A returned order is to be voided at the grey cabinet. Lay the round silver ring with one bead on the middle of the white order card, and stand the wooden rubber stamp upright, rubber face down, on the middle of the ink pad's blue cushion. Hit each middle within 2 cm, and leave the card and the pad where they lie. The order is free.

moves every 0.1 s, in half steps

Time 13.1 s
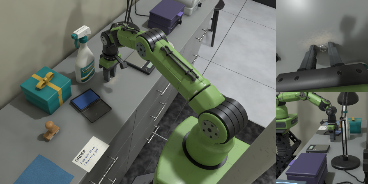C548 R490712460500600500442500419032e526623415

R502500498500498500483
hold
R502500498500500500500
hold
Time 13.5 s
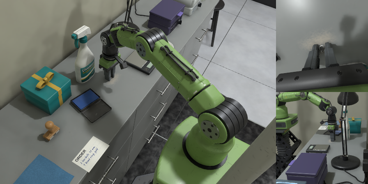C548 R490712460500600500442500418017e526622415

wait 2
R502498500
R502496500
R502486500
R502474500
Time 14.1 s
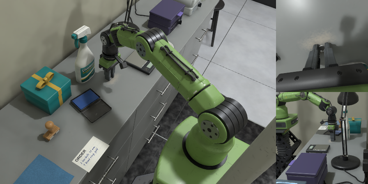C548 R490712460500600500442500418017e526622415

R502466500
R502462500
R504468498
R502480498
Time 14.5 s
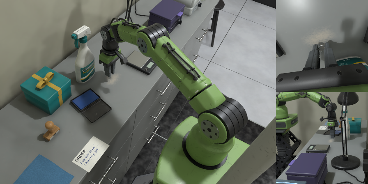C548 R490705460500600500442500418017e526617414

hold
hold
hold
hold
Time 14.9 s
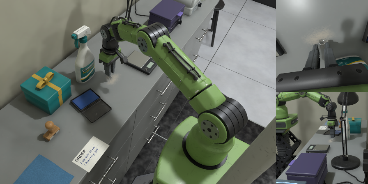C548 R490704460500600500442500418017e526617414

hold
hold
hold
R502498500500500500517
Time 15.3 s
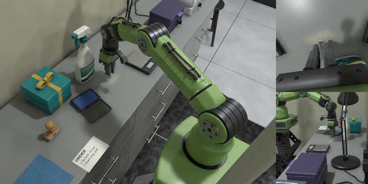C548 R490704460500600500442500418015e526617414

hold
hold
hold
hold
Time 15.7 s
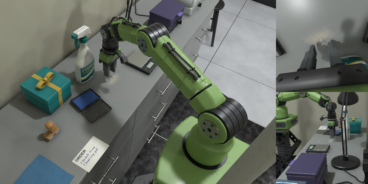C548 R490704460500600500442500418032e526617414

R504500498500488500500
R504504498500474500500
R504508498500466500500
R504508498500464500500
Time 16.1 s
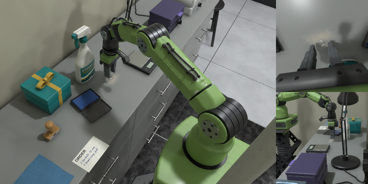C548 R491705460501600500455500411032e526618414

R504506498500462502500
R504504498500462502500
R504504498500462500500
R504506498500462500500
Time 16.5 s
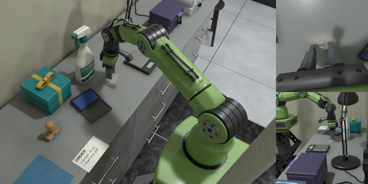C548 R491707460500600500480500402032e526619414

R504510498500470500500
R504518498500482500500
R504520498500492500500
R504518498
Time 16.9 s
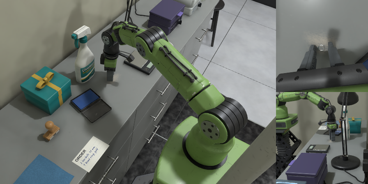C548 R492711460501600499496499400032e525621414

R502510500
hold
hold
R502502500500500500483
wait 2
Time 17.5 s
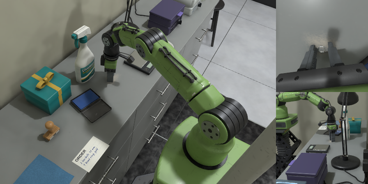C548 R492712460500600500496500400032e525622415

hold
hold
hold
hold
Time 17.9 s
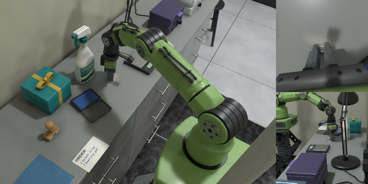C548 R491712460500600500496500400016e525622415

R502498498
R504494498
R504484498
R502470500
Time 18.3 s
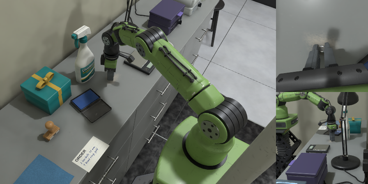C548 R492710460500600500496500400017e525621414

R502462500
R502462500
R502474500
hold
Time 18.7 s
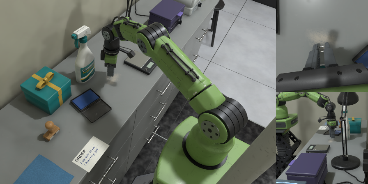C548 R492704460500600500496500400017e526617414

R502496498
hold
hold
R499482468
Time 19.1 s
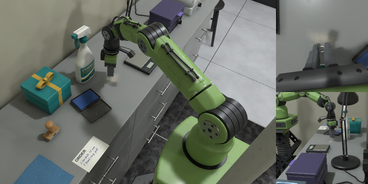C548 R492704460500600500496500400016e526617414

R495470436
R489464409500502500500
R487472395500506500500
R487482389500506500500
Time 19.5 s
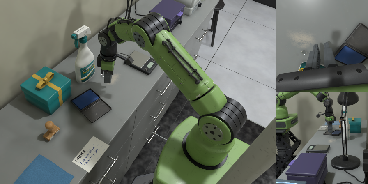C548 R489699441500600500493500400015e521602402

R489490389500506500500
R490494388500506498500
R490496388500508498500
R488498387500508500500
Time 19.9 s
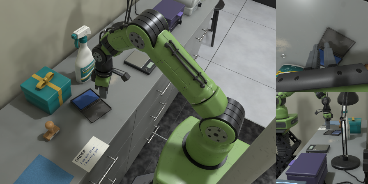C548 R486698418500600500488500401015e518592388

R487500389500506500500
R489500389498506500500
R488500387498506500500
R490496388500506500500
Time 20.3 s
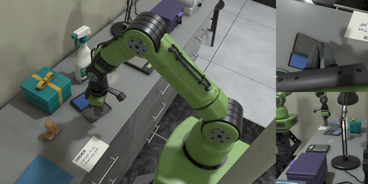C548 R483698395500600500484500401015e515587376

R491496390500506500500
R491500390500506500500
R489506393500506500500
R492520402
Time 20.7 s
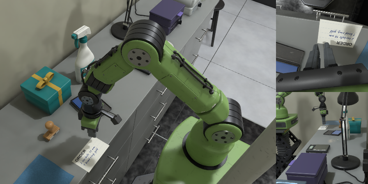C548 R481699373500600500480500402015e514584364

R495536414498502500500e473526453
R500548442498502500500
R501548470
R501538492
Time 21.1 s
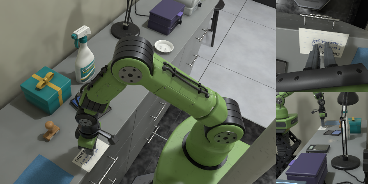C548 R480709362500600500479500402015e508590357

R502524498
R502510500
R502500500500500500500
hold
hold
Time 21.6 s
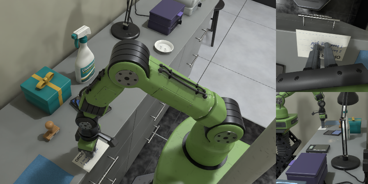C548 R480711362501600500479500402015e506593357

hold
hold
R502498502
R502498504
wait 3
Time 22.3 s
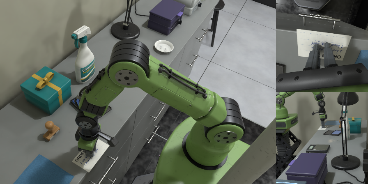C548 R480712362500600500479500402015e506593357

R505478530500500502500
R510458561500502504500
R513450591501508508500
R515454603503510512500
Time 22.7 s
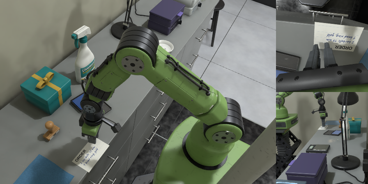C548 R481705373498600500477500403015e511588363

R514464613504512516500
R514474613506514516500
R514484615506514516500
R514490615506514516500
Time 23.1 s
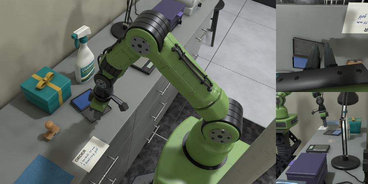C548 R484700399486599505467500406015e517584375

R512494617506514517500
R510496620506512517500
R512498619508512515500
R512498619508514515500
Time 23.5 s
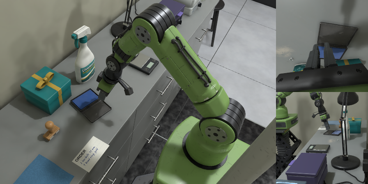C548 R486700423476596511458500409015e521587388

R508498618508514515500
R502496616508514515500
R494494617508514515500
R488494616508512515500
